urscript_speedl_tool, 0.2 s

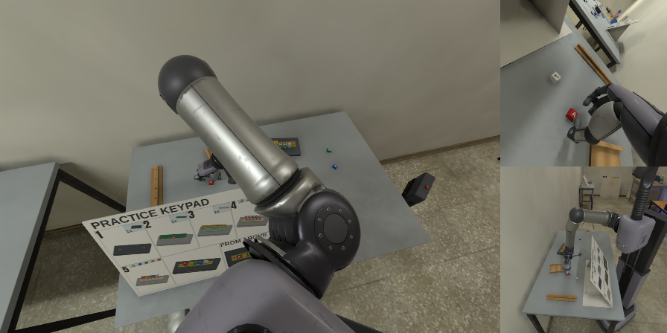R -152 656 325, 0 100 0, -100 0 -7, 16, tips 14 19 91, 14 60 92, 6 36 62, -8 34 55. Base. Head -50 60. Camera 677, 0 86 51, 100 0 0

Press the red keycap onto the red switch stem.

speedl(in_tool([0.001, -0.001, 0.014, 0.00, 0.00, 0.00]), a=5)
rq_move(205)
set_thumb([0.000, 0.005, 0.000])
set_index([0.000, 0.000, 0.000])
set_middle([0.000, 0.000, 0.000])
set_ring([0.000, 0.000, 0.000])
set_base([0.000, 0.000, 0.00])
set_head([0.00, 0.00])
